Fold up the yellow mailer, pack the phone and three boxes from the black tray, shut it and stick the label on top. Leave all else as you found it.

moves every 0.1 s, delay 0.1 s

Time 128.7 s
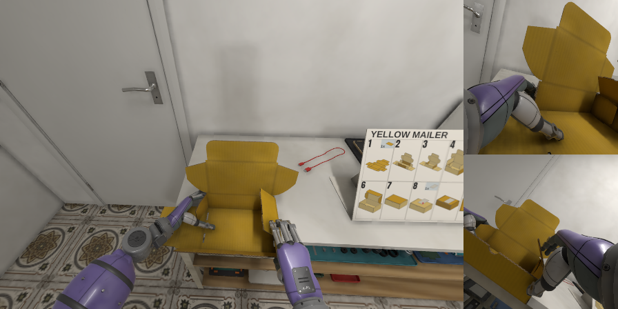C542 R528619296492570571492429570074t515505625i520597626m504592625r488595622e599591207 L482635328584552517501530405090t529504625i521399625m504399625r487399622e419604229

Rt500493499 Lt471512494
R500501501t500491499i502497500 Lt467513493
Rt500499500m500499500r500499500
R499501503499497500500t500505500i501493500m500495500r500494500 L500509496t467513492
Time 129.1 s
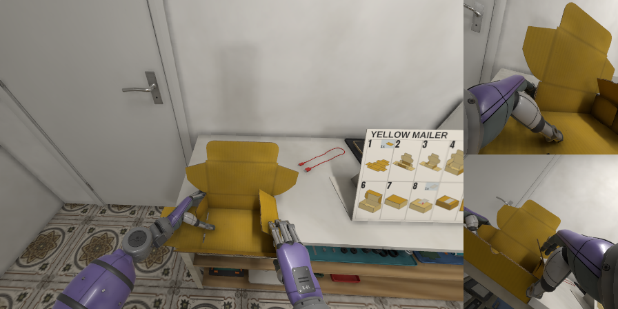C542 R528619296492571570492429570082t515498624i521596625m504594625r488595622e599591207 L482635328584551517502529404091t528504625i521399625m504399625r487399622e419603229

R499501506498494500500t500509500r500495500 L499509495
R499500508498492499500t500505500i500493500m500495500r500495500 L499509495t468514491
R499500508498492499500t500499500i500492501m500495500r500495500 L499510495
R499500509498492499500t500511500i500492501m500497500r500494500 L499510495t469516490
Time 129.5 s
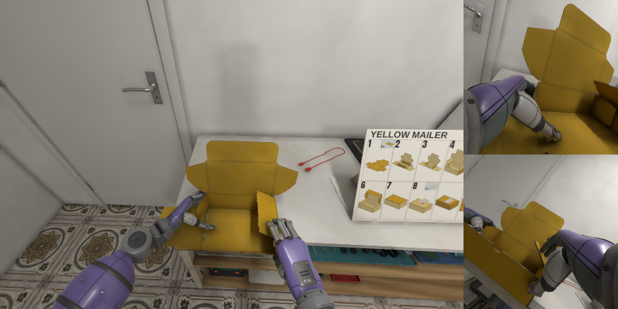C542 R527619298485572567484431571071t515503624i520589625m504587625r488588622e603588211 L482634328584551518502529404089t526503625i521398625m504399625r487399622e419603228

R499500510498491499500t501530497i500484500m500494499 Lt469517490
R498499510499491499500t501535496i501484499m500494499 Lt470518490
R498498510499492500500t502528497m500494499 Lt471521490i500502501
R498497508499494500500t502518498i501489499m500494500r500494500 Lt485500500i500511503m500505501r500505500
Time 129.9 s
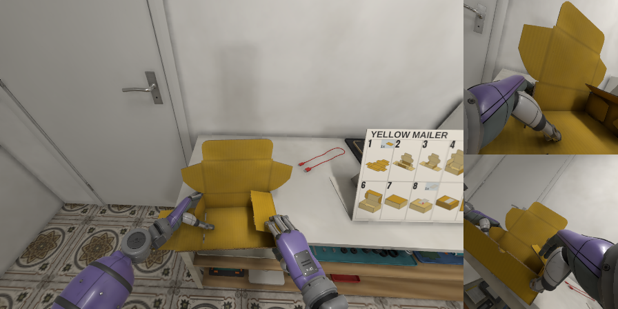C542 R527619301477574563475433570047t514517624i520578625m504581624r488584622e607584215 L481634328584551518503529404091t526503625i520397625m504399625r487399622e418603228

Rt503511498m500494500r500491500 Lt490483501i500519503m500509500r500506500
Rt500497501m500494500r500487500 Lt490482501m500509500
Rt500498501 Lt489483502i500513500m500509500r500506500
Lt488496501i500506499r500508500
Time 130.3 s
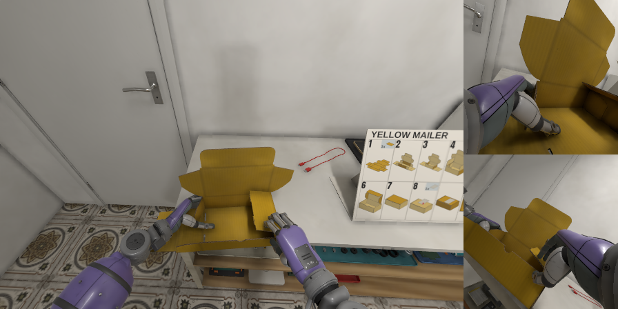C542 R527618302476574562473433569033t516525623i521572625m504574624r488572622e608583216 L482635327584552517501530405063t528489627i520412627m504409625r487405622e419603228

Rr500498500 Lt488505500i501503499m500503500r500508500
Rt499499500i500500501 Lt487509499i501499499m500499500
Rt499497501i500501501m500501501 Lt487511499i501498500r500503500
Lt487510499i500499500m499500500r499503500
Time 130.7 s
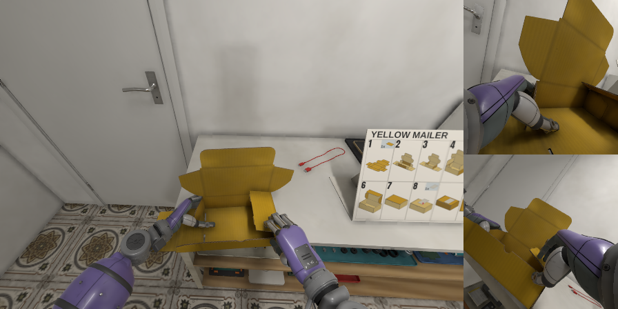C542 R527618302476574562473433569033t516525624i521572625m504573624r488570622e608583216 L482635327584552518501531405061t528488627i521413626m504411625r488411622e419604227

R498502503495498497500t500497500 Lt488511498m500501500
R496504505490495493500t500498500i500501500 Lt488512498
R495504506487493491500t500497500r500505500 Lr500504500
R495504505487493490500t500492500i501507500m500506500r500511500 Lt488510499i501501500m500502500r500506500
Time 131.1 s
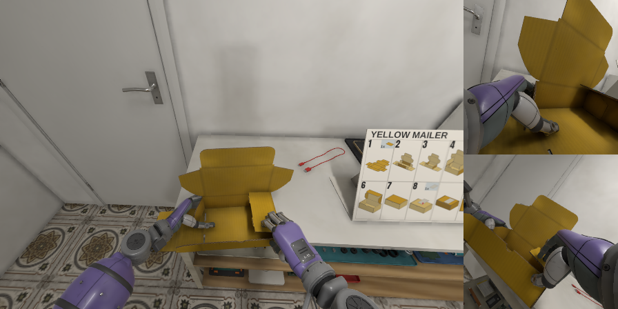C542 R525619303479583552464444575039t515521624i520574625m504574625r488571622e610581224 L482635327583552518501531405063t527490626i520412626m504411625r488412622e420604227

R494504505487493490500t500485500i501514500m500511500r500514500 Lt488509499i501502500r500506500
R494505504487493490500i501512500m500512500r500511500 Lm500502500r500506500
R495506504488492491500t500494500i500505500m500510500
R496507503489492491500
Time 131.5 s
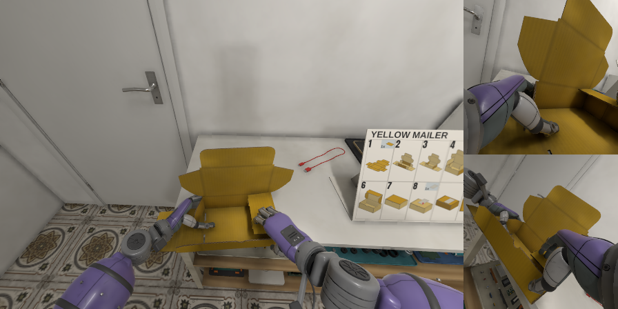C542 R523621304487593535449464578065t515507624i521586625m504587625r488585622e610577237 L482635327583552518501532405062t527491625i521414626m504414625r488415622e420604227

R497507503489491491500
R497507502489491491500t500501500i500499500
R498507501490492492500m500498501
R499507501491493493500m500496500r500499500
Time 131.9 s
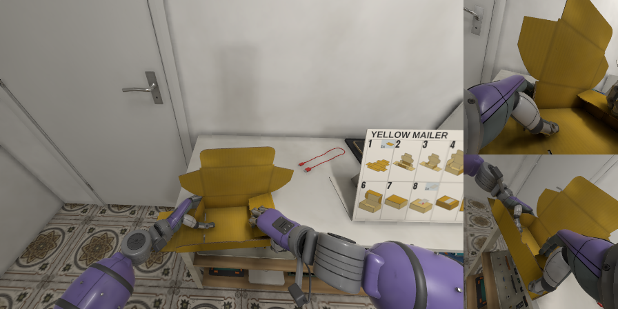C542 R522624304497598520436483575064t515508624i521585626m504589625r487586622e609574247 L482635327583552518501532405062t527491625i521414626m504414625r488415622e420604227

R500507501492493494500m500496500
R501506501493494496500
R501506502493495496500
R501506502493495496500
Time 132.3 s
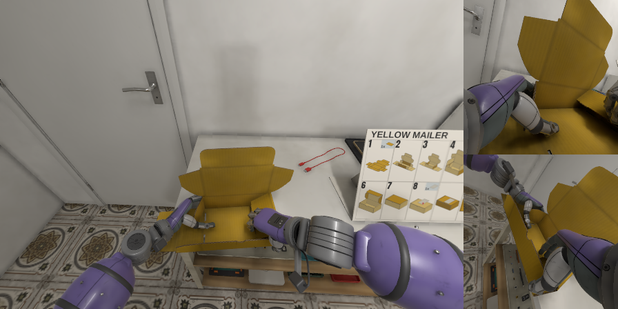C542 R523627304503599509428496569062t515508624i521585626m504585625r487586622e608572253 L482635327583552518501532405062t527491625i521414626m504414625r488415622e420604227

R500504501495497498500r500498500
hold
hold
R502500504
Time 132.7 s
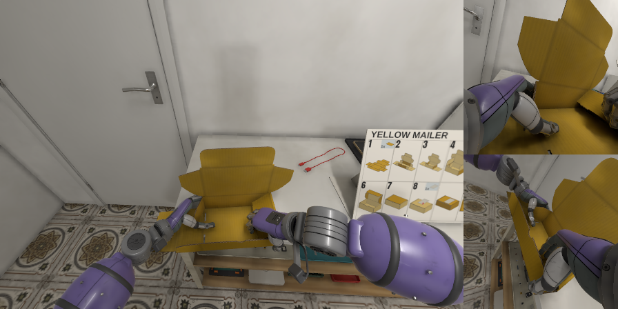C542 R523628304505600506426500567062t515508624i521585626m504585625r488586622e607571255 L482635327583552518501532405062t527491625i521414626m504414625r489416622e420604227

R504500507500499500500e502494504
R506500507
R507500506499498500500
R507500504499495501500
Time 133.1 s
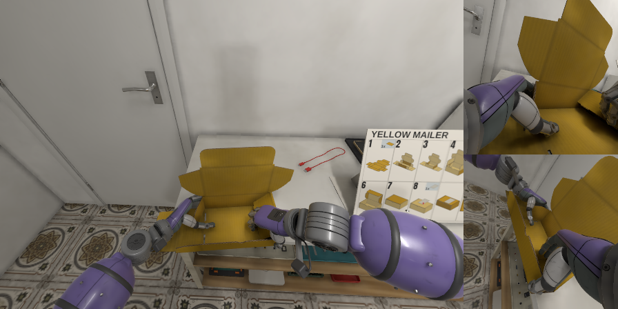C542 R525627306504600505425500566062t516508624i521585626m504585625r488586622e608568256 L482635327583552518501532405062t527491625i521414626m504414625r489416622e420604227

R508501502499492501500
R509502500498490501500
R510502501498488501500t498501500
R509501505498486501500
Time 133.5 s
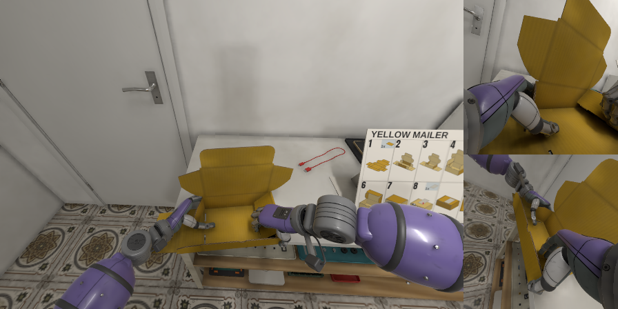C542 R528628306502600504416500554062t515508624i521585626m504585625r488587622e611564256 L482635327583552518501532405062t527491625i521414626m504414625r489416622e420604227

R508500508498485501500
R508499510498484502500
R507499512498483502500r499498500
R506500513499484501500t501500500
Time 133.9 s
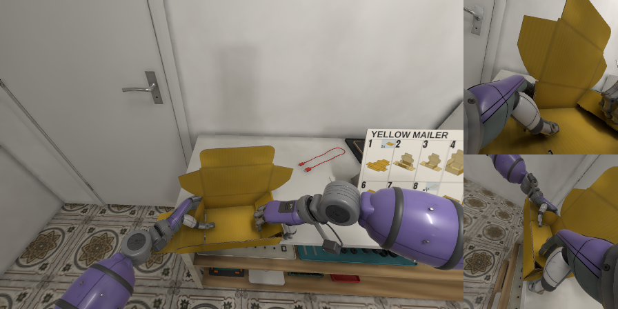C542 R531627310499600501405499533061t514509624i521585626m504585625r488586621e610560259 L482635327583552518501532405062t527491625i521414626m504414625r489416622e420604227

R504501514500485501500
R503500514501486501500r499498500
R501500514502487501500
R500500515502488501500
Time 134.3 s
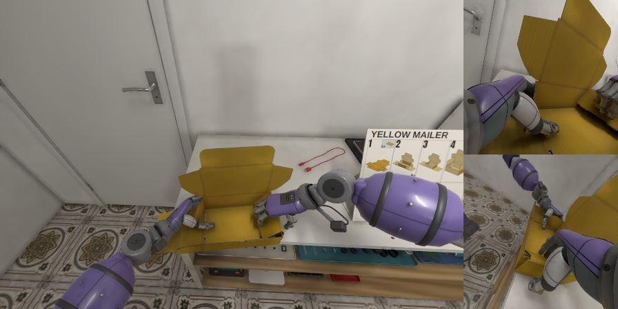C542 R532627316497600503401497511061t515509624i521585626m504586625r487585621e607561264 L482635327583552518501532405062t527491625i521414626m504414625r489416622e420604227

R500501515502488500500
R501501515502488500500
R501501514502489500500m500499500
R500501509501493500500r501501500
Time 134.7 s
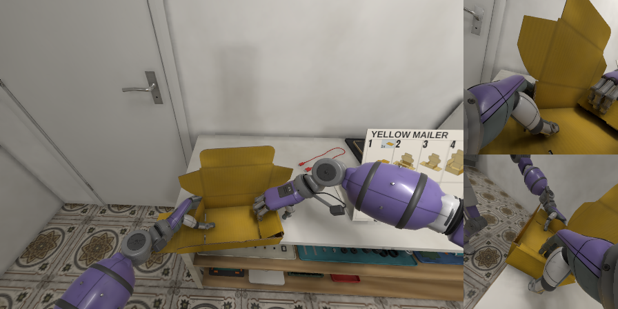C542 R532628322496600505400496493062t515509624i521586625m504586625r487584621e602562269 L482635327583552518501532405062t527491625i521414626m504414625r489416622e420604227

R500501504
hold
Ri499498500r500501500
R500502501t500503500i499500500r500497500
R500506501500499500500t500505500r500495500e498499503
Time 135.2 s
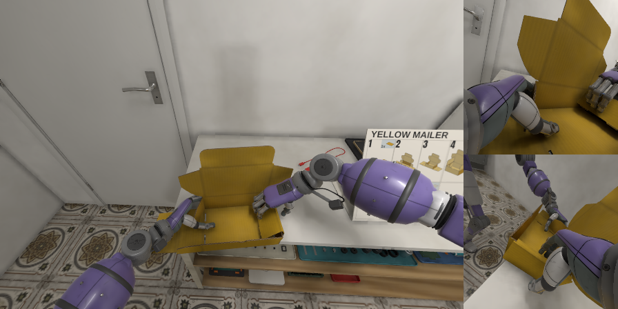C542 R532628323496600505400496491062t515509624i521586625m504585625r488585621e601563270 L482635327583552518501532405062t527491625i521414626m504414625r489416622e420604227

R500511502499497500500r500495500
R501511502499497499500t500504500m500500501r500495500
R501510501499497499500t500504500m500501500r500501500
R501506500t500504500r500501500
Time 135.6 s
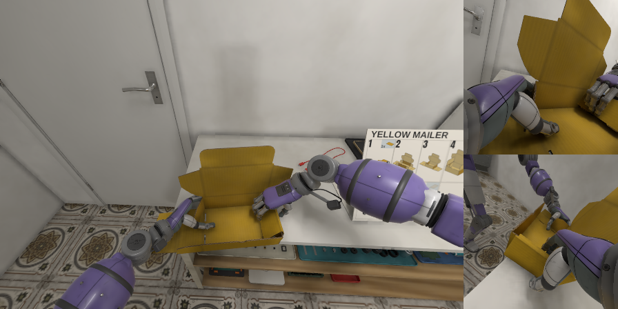C542 R532631323496600504401497488057t515514624i520586625m504585626r488580621e599564271 L482635327583552518501532405062t527491625i521414626m504414625r489416622e420604227

R501503501t500504500
R502502501499499500500
Rt499503500
R501501501t499503500i501500500
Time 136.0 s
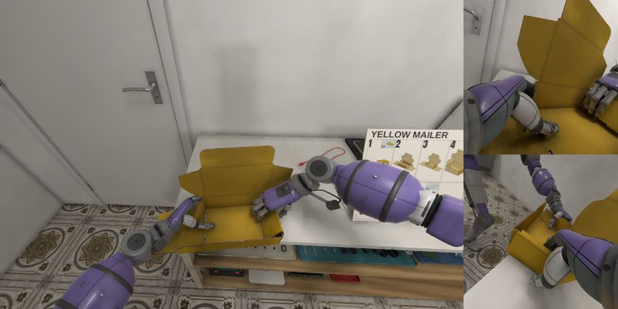C542 R533632323496600503401496486053t516518624i520587625m504586625r487582621e598564272 L482635327583552518501532405062t527491625i521414626m504414625r489416622e420604227

hold
Rt500503500
hold
Rt500503500
hold
Rt500503500
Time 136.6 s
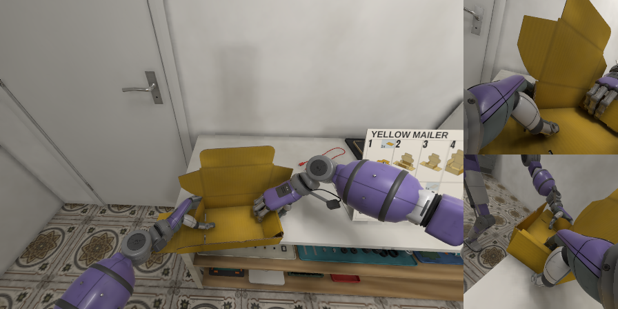C542 R533632323496600503401496486048t515523624i521587625m504586625r488582621e598564272 L482635327583552518501532405062t527491625i521414626m504414625r489416622e420604227

hold
Rt500503500
hold
Rt500502500
Rt500502500
Rt500502500
Rt500502500
Rt500502500
Rt500502500
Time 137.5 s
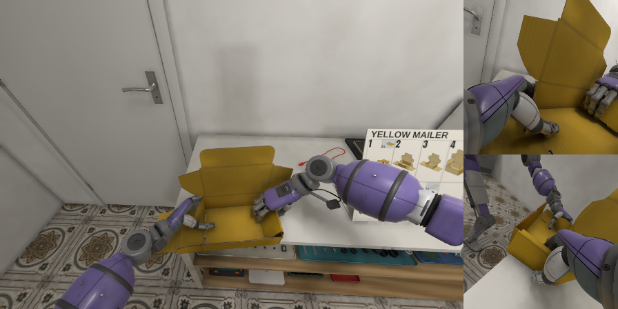C542 R533632323496600503401496486041t515530624i521587625m504586625r488582621e598564272 L482635327583552518501532405062t527491625i521414626m504414625r489416622e420604227

Rt500502500
Rt500502500
hold
Rt499502500
Rt500501499i500497500m500499500
Rt501513495i499490500m500495500r500498500
Rt503525489i499482499m500490499r500496500
Rt504533483i499476497m500488498r500494500
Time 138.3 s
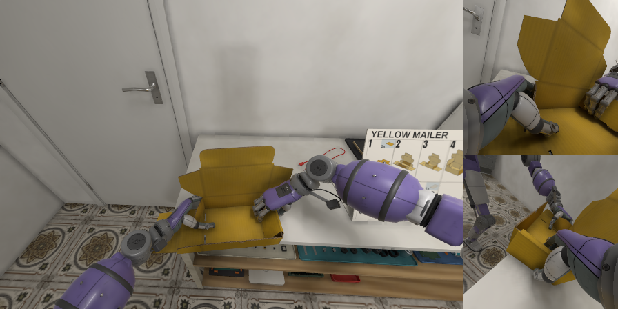C542 R533633323496600503401496486032t516537622i521584626m504584625r488581621e598564272 L482635327583552518501532405062t527491625i521414626m504414625r489416622e420604227

Rt504529484r500497500
R498499500t504530484i500478495m500490498r500494499
Rt504530484i500477495m500490498r500494499
R498499500t504531483i500476495m500489498
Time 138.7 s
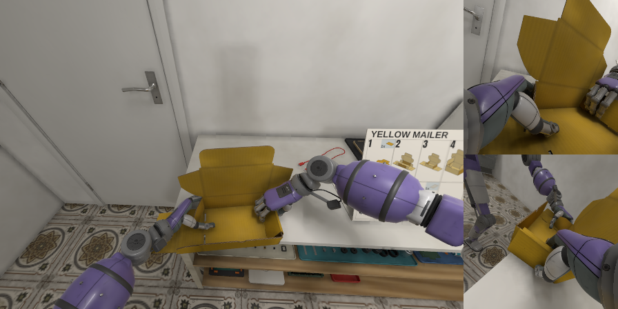C542 R533633323496600503401497486023t516541621i521579625m504579625r487577621e598564271 L482635327583552518501532405063t527491625i521414626m504414625r489416622e420604227

R499498501t505532482r500494499
R500498501
R501498501
hold
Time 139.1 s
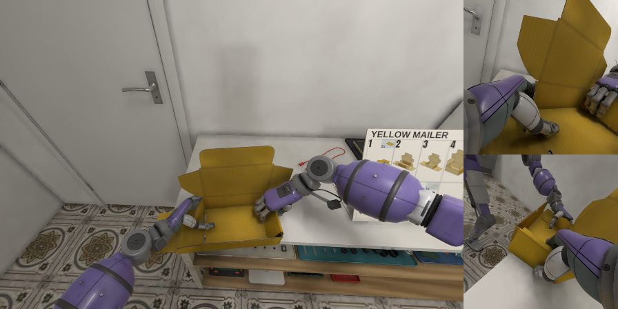C542 R534633323496600503401497486022t516541621i522579625m504578625r487576621e598564271 L482635327583552518501532405063t527491625i521414626m504414625r489416622e420604227

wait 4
R501498501t504531483i499476494m501489497r501494499
hold
hold
hold
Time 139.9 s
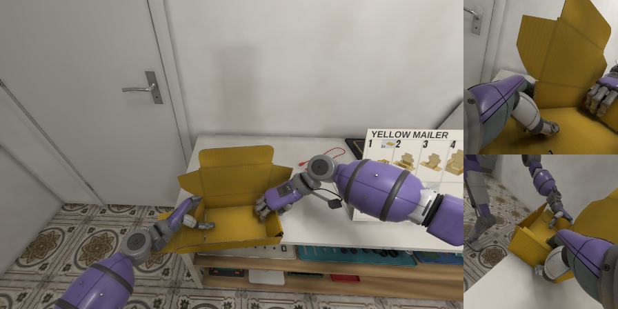C542 R534632323496600503401497485022t516542622i521579625m505579625r488577621e599564271 L482635327584552518501532405063t528491625i521414626m504414625r489416622e420604227

R503499500
R506499500
R507500501
R508500502t503528484i499475494m500488497 Lt487506500i500503500m500503500
R507500502 Lt487516500i500485500m500485500r499482500
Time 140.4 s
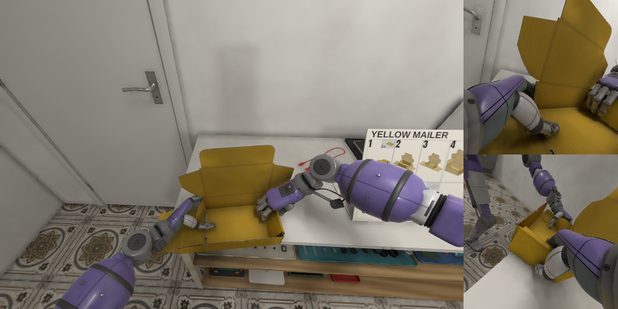C542 R535632323496600503401496485021t516543621i521580625m504579625r488577621e599564271 L482635327584552518501532405062t528491625i521414626m504414625r489416622e420604227

R506500501 Lt487510500i500492501m500499500r499500501
R505500501 Li500501500m500495500r499497500
R504500501 Lt485516498i500498499m500495500r500494499
R504500501t503529484i499473494m500486497 Lt486521496i500491498m500489499r500488499
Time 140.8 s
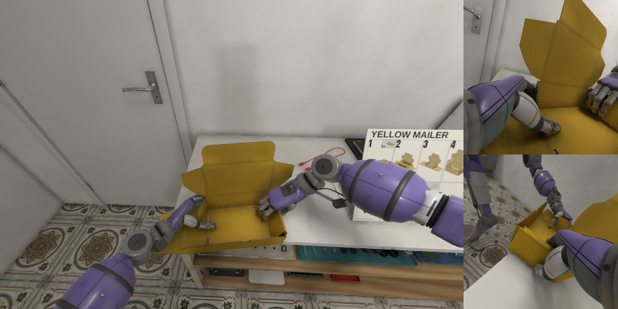C542 R536632323496600503401496485021t516543621i521580625m504579625r488577621e600564271 L483635327584552518501531405070t530492626i521408627m504407626r488408622e420604227

Lt483524495i500489498m500492499r500488499
Lt479525494i500496500r500495499
Lt478524493m500499500r500499500
Lt476524492
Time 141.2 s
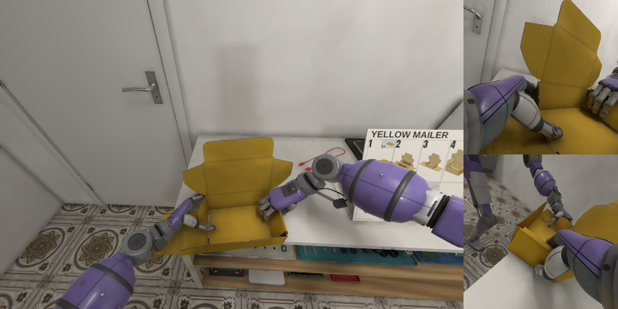C542 R537632323496600503401496485021t516543622i521579626m504579625r488577621e600564270 L482635327584551518502531405088t530502625i521398625m504399625r488397621e420604227

Lt473521491
Lt469519491
Lt466515492
Lt465514491
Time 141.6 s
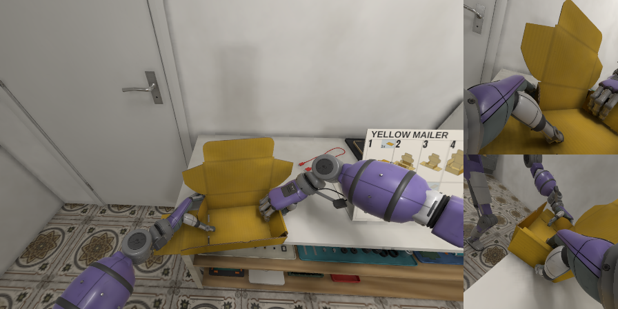C542 R537632323496600503401496485021t516543622i521579626m504579625r488577621e600564270 L482634327584551518502530405092t528506624i521399626m504399625r488398622e419603228

Lt465514491
hold
Lt466515490
Lt467516490
hold
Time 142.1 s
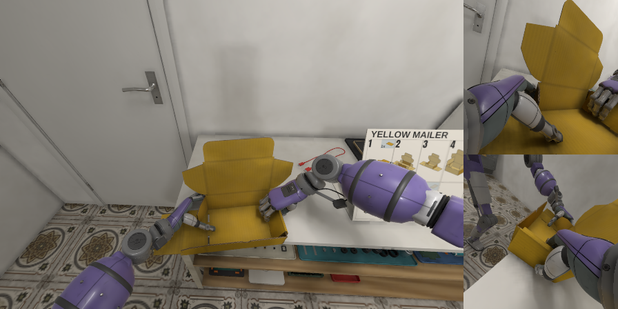C542 R537632323496600503401496485021t516543622i521579626m504579625r488577621e600564271 L482634327584551518503529404092t527505625i521399626m504399625r488398622e419603228

Lt468517490
hold
Lt468518490
Lt468518490
hold
R500498501t501516493i499487498m500493498r500497499 Lt468518490
R496497500t500499500i500499500m500499500r500499500 Lt467518489
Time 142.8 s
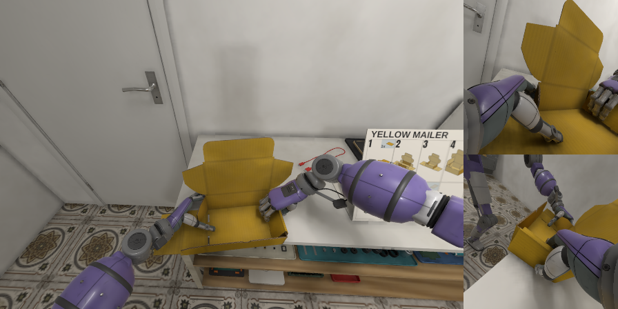C542 R537632323496600503401496485021t516543622i521579626m504579625r488577621e600564270 L482634327584551518503529404092t527505625i521399626m504399625r488398622e419603228

R493496500i500501500m500501500r500501500 Lt466518489
R490495500t500500499i500502500m500502500r500502500 Lt467518489
R491496500t500502499i500503500m500503500r500503500 Lt468519489
R494497500t500504498i500503500m500503500r500503500
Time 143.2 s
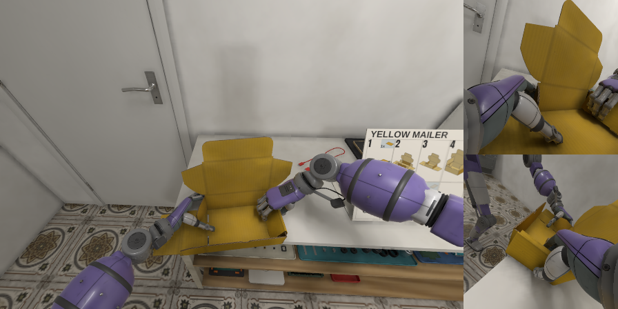C542 R534631323496600503401497486032t516534624i521581626m504581625r488578621e599563271 L482634327584551518503529404093t527507625i521399626m504399625r488398622e418603228

R496498500t500507498r500501500
Rt500509497i500501500r500499500 Lt464517488
Rt500511496m500501500r500497500 Lt464516488
Rt500512496r500497500 Lt463516488
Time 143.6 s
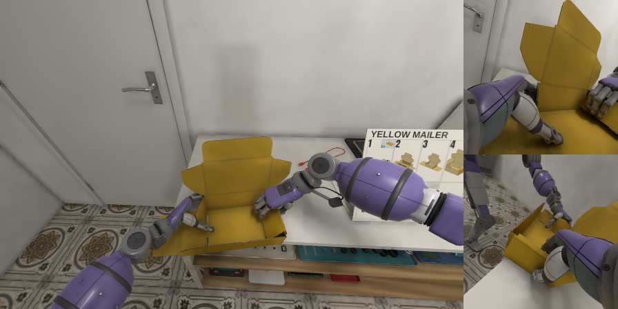C542 R533630323496600503401497486037t516532624i521584626m504583625r488580621e599563271 L482634328584551518502529404094t526508624i521399626m504399625r488398622e418603228

Rt500513495r500497500
Rt499500500i500498500m500497500r499500500
Rt499497500i500492500m500493500
Rt500498500i500499500m500499500
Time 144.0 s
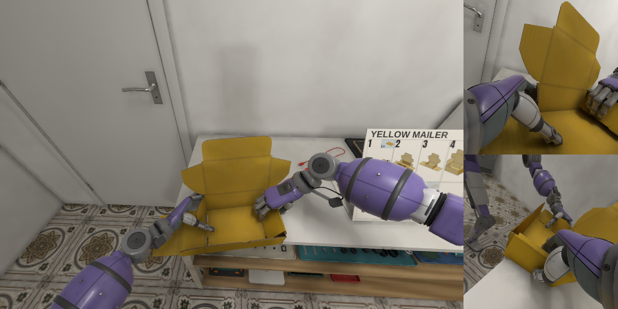C542 R533630323496600503401497486037t515531624i521583626m504583625r487579621e599563271 L482634327584551518503529404094t525508624i521399626m504399625r488398622e418603228

Rt501508498i500499500r501499500
Rt501512497i500499500m500502500r501498500
Rt501513497m500498500 Lt464515488
Ri500496499m500497499
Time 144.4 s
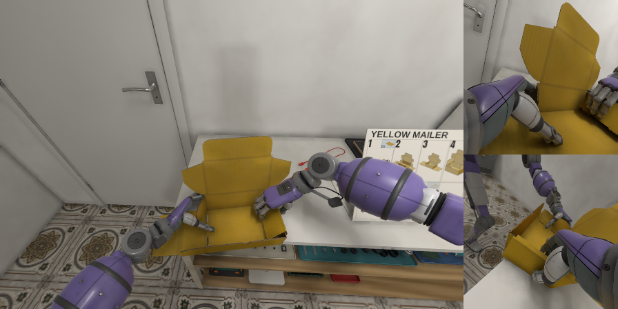C542 R533630323496600503401497486037t516530624i521582626m504582625r488578621e599563271 L482634327584551518503529404094t525508624i521399626m504399625r488398622e418603228

Rt500509498
Rt500506499i500499500m500499500
Rt500505498m500501500
Rt500503499i500501500
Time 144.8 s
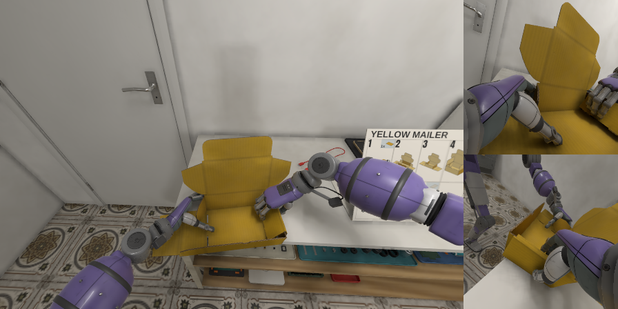C542 R533630323496600503401497486035t515530624i521581625m504580625r488578621e599563271 L482634327584551517503528404094t525508624i521399626m504399625r488398622e418603228

Rt500503499i500501500m500501500
Rt500502500
Rt500504499
R499501500t500507498i500499500 Lt465514488
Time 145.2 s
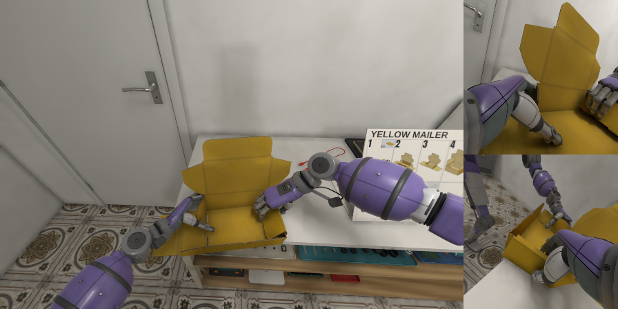C542 R533630323496600503401496486038t515529624i521582625m504581625r488578621e599563271 L482634327584551517503528404094t525508624i521399626m504399625r488398622e418603228

R499501500i500498500m500499500 Lt465514489
Lt466513489
Rt501508498i500497500
Lt466513490
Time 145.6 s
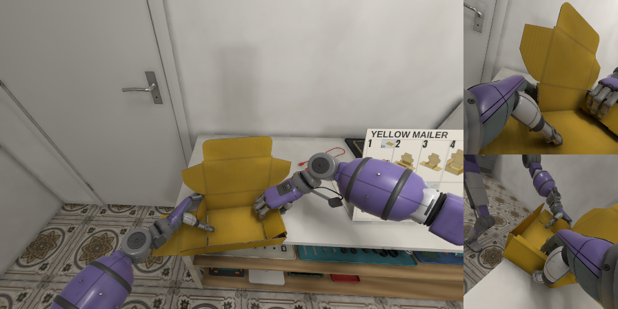C542 R533630323496600503401496486037t515529624i521581625m504581625r488577621e599563271 L482634327584551517503528404094t525508624i521399626m504399625r488398622e418603228

Rt501507499i500498500r500499500 Lt466512490
Rt501506499i500499500 Lt467512491
Lt467512491
Rt500504499i500501500m500501500 Lt468512491
Rt500503499
Ri500501500 Lt467512491
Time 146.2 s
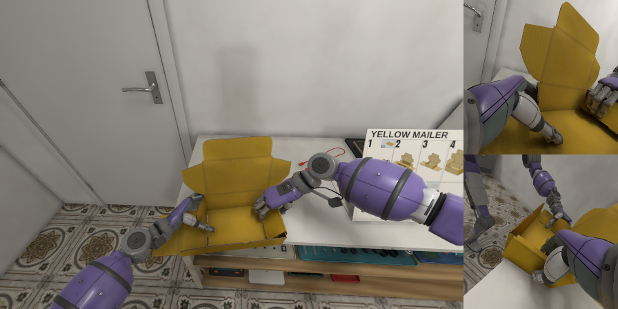C542 R533630323496600503401496486037t515529624i521581625m504581625r488577621e599563271 L482634327584551517502529404094t526507625i521399626m504399625r488398622e418603228

Rt500502499
Rt500505499i500499500 Lt468511491
R499500500t500506499i500498500m500499500
R497499500t500499500r500501500 L501510496t469511492
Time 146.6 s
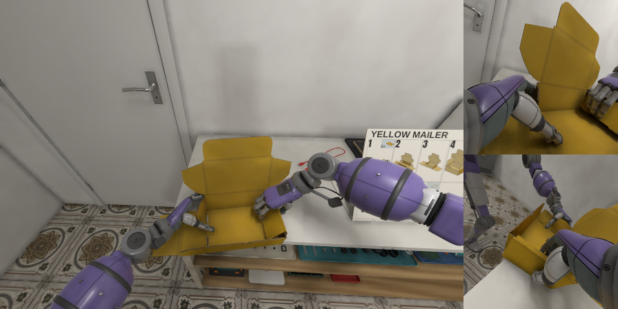C542 R533630323496600503401496486038t515528624i521581625m504581625r488577621e599563271 L482634327584551517502529404094t526507624i521399626m504399625r488398622e418603228

R494497500t500490500i500499500r500503500 L502510496t468511492
R492496500500499500500t500486500r500504500 L503509495t470512492
R494497500t500488499
R497499501t500491499 Lt472513492
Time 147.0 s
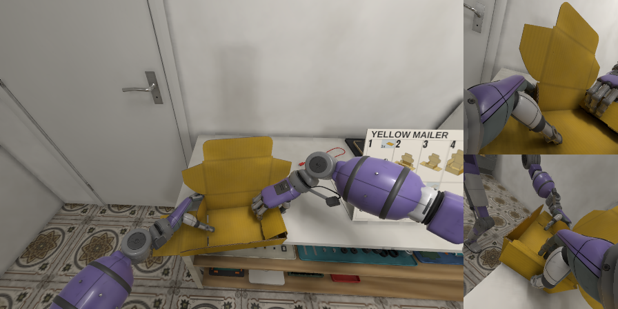C542 R530628323496600503401496485051t515515624i521581625m504581625r488581621e598563272 L482634327584551517502529404093t525506625i521399626m504399625r488398622e418603228

Rt500497500
Lt473514492
Rt500502500 Li500500499
Lt474514492
Rt500501500 Lt475515492
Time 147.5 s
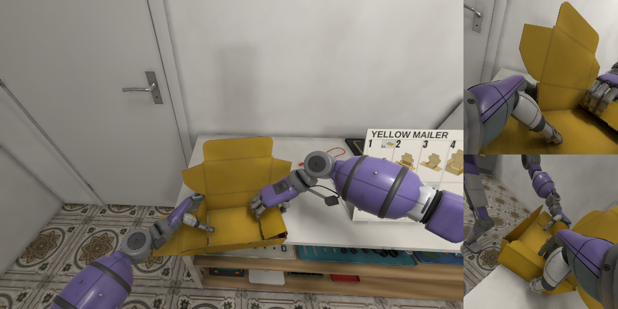C542 R530628323496600503401496485054t515512624i521581625m504581625r488581621e598563272 L482634327584551517502529404093t526506625i521399626m504399625r488398622e418603228

Li500499500
Lt476515492
R500502500
Lt477516492
Ri499500500
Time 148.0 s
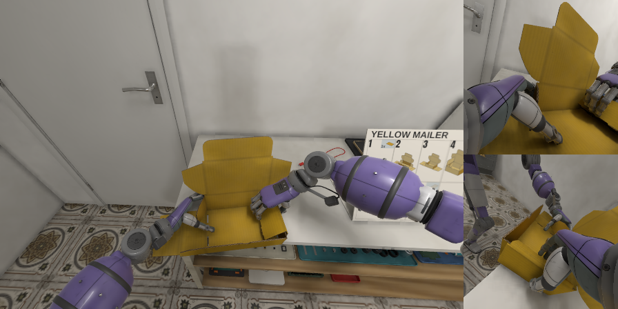C542 R530629323496600503401496485053t515513624i521581625m504581625r488581621e598563272 L482634327584552517502529404093t526507625i521398625m504399625r488398622e418603228

Lt478516492
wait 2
Lt479516493
Ri501500500 Lt481516493
L503509495
Lt483516493
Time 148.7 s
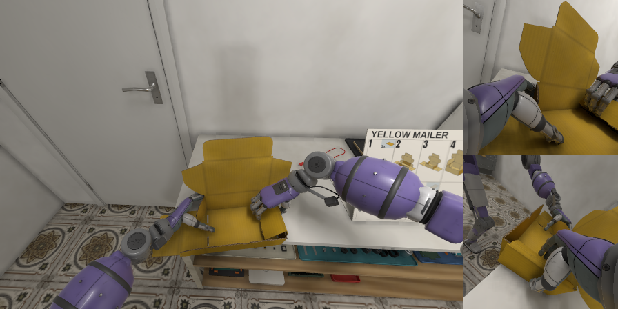C542 R530629323496600503401496485053t515513624i521581625m504581625r488581621e598563272 L482634327584552517501529404094t528507624i521398625m504399625r488398622e418603228

hold
Ri500499500
hold
Lt481511495
